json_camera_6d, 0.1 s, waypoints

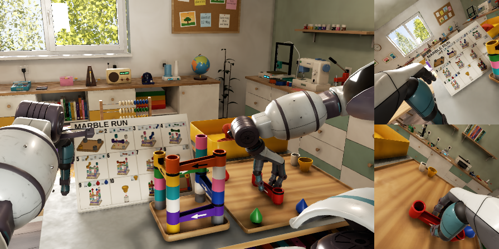R 288 219 1226, -1 96 29, 95 -9 31, 23, tips 21 36 153, 34 79 155, 9 79 155. L -330 130 932, -5 88 48, 24 48 -85, 119, tips 22 14 152, 30 -130 154, 6 -130 154. Camera 604, 1 -96 -29
{"right": {"position": [0.288, 0.219, 1.226], "rotation": [-0.323, -0.276, 0.905, 0.946, -0.087, 0.311], "gripper": 0.023, "thumb": [0.021, 0.036, 0.153], "index": [0.034, 0.079, 0.155], "middle": [0.009, 0.079, 0.155]}, "left": {"position": [-0.330, 0.130, 0.932], "rotation": [0.970, -0.069, 0.232, 0.236, 0.477, -0.846], "gripper": 0.119, "thumb": [0.022, 0.014, 0.152], "index": [0.030, -0.130, 0.154], "middle": [0.006, -0.130, 0.154]}}

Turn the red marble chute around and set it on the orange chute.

{"right": {"position": [0.288, 0.217, 1.225], "rotation": [-0.323, -0.276, 0.905, 0.946, -0.087, 0.312], "gripper": 0.005, "thumb": [0.023, 0.060, 0.146], "index": [0.032, 0.069, 0.151], "middle": [0.009, 0.069, 0.150]}, "left": {"position": [-0.329, 0.130, 0.932], "rotation": [0.967, -0.072, 0.244, 0.249, 0.468, -0.848], "gripper": 0.119, "thumb": [0.022, 0.014, 0.152], "index": [0.030, -0.130, 0.154], "middle": [0.006, -0.130, 0.154]}}
